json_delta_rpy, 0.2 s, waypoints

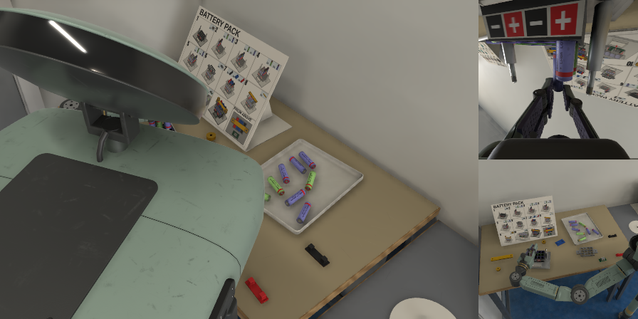R 756 284 115, 44 -90 -1, 90 44 -1, 17. Base. Camera -229 -298 925, 70 25 -67, 33 -94 0

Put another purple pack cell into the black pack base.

{"arm": {"position": {"x": 0.7, "y": -1.9, "z": -14.0}, "rotation": {"roll": 0.1, "pitch": -0.1, "yaw": -0.2}, "grip": 0.00}, "base": {"forward": 0.1, "left": 0.3, "turn_left": 0.0}}
